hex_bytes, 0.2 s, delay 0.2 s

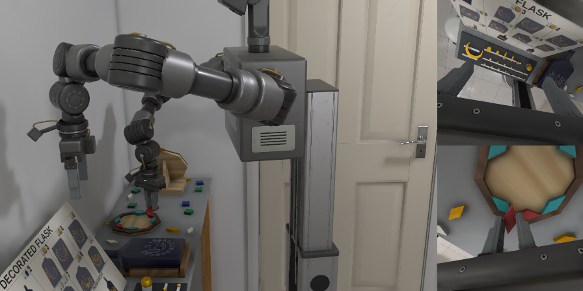R -267 743 1688, 0 100 0, -81 0 58, 20. L -338 419 1087, 0 100 0, -10 0 99, 110. Base. Camera 814, -1 29 96, 100 3 0

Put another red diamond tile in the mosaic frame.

8EB7C88047FD80C74DDDE800800800800800800000800800800
